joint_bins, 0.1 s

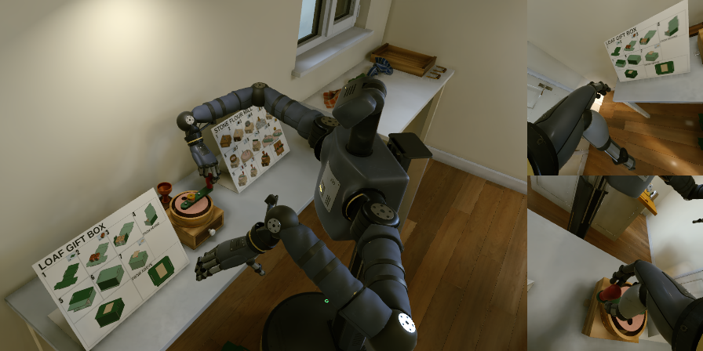R joints 97 59 -103 87 131 -89 -99, 469 -296 987, 0 0 -100, -56 83 0, 36, tips 14 21 124, 24 73 125, 6 72 125, -10 41 62, -21 40 56. L joints 99 76 -73 126 83 -82 41, 455 284 1137, 0 0 -100, -98 18 0, 96, tips 15 28 114, 21 -121 114, 4 -122 115, -13 -122 112, -29 -118 91. Torso joints 700. Base. Camera 545 942 1954, -18 -77 -61, -98 17 7

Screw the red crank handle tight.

128 128 128 128 128 128 128 96 128 128 128 128 128 128 128 128 128 128 128 129 128 128 128 128 128 128 128 128 128 128 255 128 128 128 128 128 128 128 128 128 128 128 128 128 128 128 128 128 128 128
